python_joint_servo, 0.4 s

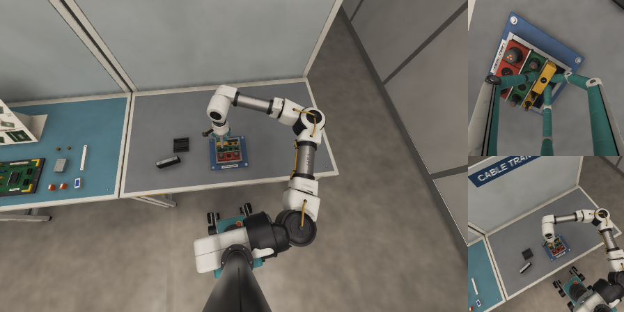R joints 97 33 -89 95 -86 92 -110, 515 -50 77, -2 2 -100, 99 -13 -3, 18, tips 0 -19 200, 10 10 198, -9 9 198. Torso joints 307. Base. Camera 94 -19 946, 35 -8 -93, -23 -97 0
arm.servo_j([1.687, 0.568, -1.549, 1.652, -1.503, 1.611, -1.928])
arm.gripper.move(0.018)
arm.move_thumb(0.000, -0.019, 0.200)
arm.move_index(0.010, 0.010, 0.198)
arm.move_middle(-0.009, 0.009, 0.198)
torso.move(0.307)
base.move(0.000, 0.000, 0.000)

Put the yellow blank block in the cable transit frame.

arm.servo_j([1.690, 0.570, -1.546, 1.658, -1.500, 1.614, -1.924])
arm.move_thumb(0.000, -0.020, 0.200)
arm.move_index(0.011, 0.010, 0.198)
arm.move_middle(-0.011, 0.009, 0.198)
